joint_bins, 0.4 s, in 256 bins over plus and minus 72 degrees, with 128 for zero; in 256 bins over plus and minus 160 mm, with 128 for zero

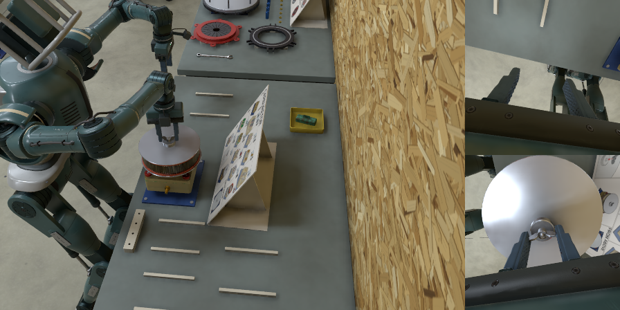R joints 110 18 -101 99 -72 83 157, 411 -18 1028, 0 0 -100, 98 20 0, 40. L joints 97 80 -78 126 103 -105 49, 330 332 1052, 0 0 -100, 3 -100 0, 70. Torso joints 391. Base. Camera 769 -1125 2019, -10 72 -68, 99 12 -1

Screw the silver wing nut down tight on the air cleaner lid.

129 128 127 128 129 127 140 70 128 128 128 128 128 128 128 163 128 128 128 128
